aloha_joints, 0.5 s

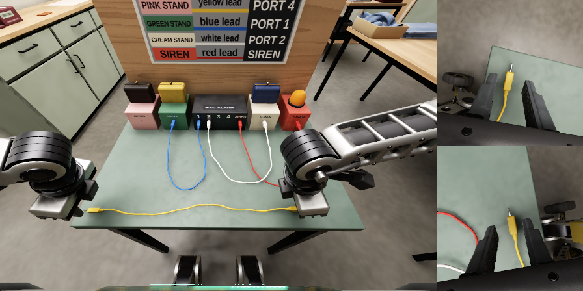R joints 88 43 -109 139 -104 98 8, 260 -203 59, 1 -34 -94, -100 0 0, 33. L joints 91 79 -113 143 65 -95 158, 255 333 59, 0 34 -94, 100 1 0, 33. Torso joints 380. Base. Head 0 50. Camera 117 0 448, 64 0 -77, 0 -100 0
[1.582, 1.371, -1.967, 2.497, 1.126, -1.663, 2.751, 0.30, 1.538, 0.754, -1.897, 2.433, -1.811, 1.713, 0.136, 0.30, 0.380, 0.000, 0.000, 0.000, 0.001, 0.879]

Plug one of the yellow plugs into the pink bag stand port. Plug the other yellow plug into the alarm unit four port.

[1.535, 1.311, -2.074, 2.435, 1.023, -1.568, 2.808, 0.24, 1.455, 0.748, -1.965, 2.388, -1.943, 1.659, 0.132, 0.24, 0.380, 0.000, 0.000, 0.000, 0.001, 0.879]
